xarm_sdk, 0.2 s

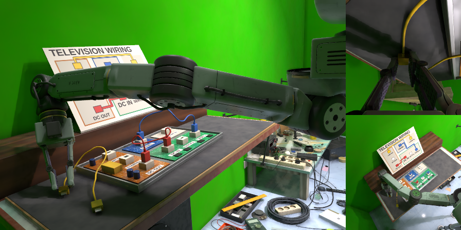R 702 398 40, -44 29 -85, -54 -84 0, 21. Base. Camera 141 698 308, 58 -79 -22, -81 -58 -8
arm.set_servo_cartesian([701.7, 398.1, 40.0, -179.9, 31.9, -32.6])
arm.set_gripper_position(148)
base.move(0.0, 0.0, 0.0)

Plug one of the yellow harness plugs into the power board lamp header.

arm.set_servo_cartesian([701.6, 396.7, 48.0, -179.9, 31.9, -32.6])
arm.set_gripper_position(1)
base.move(0.0, -0.1, 0.0)
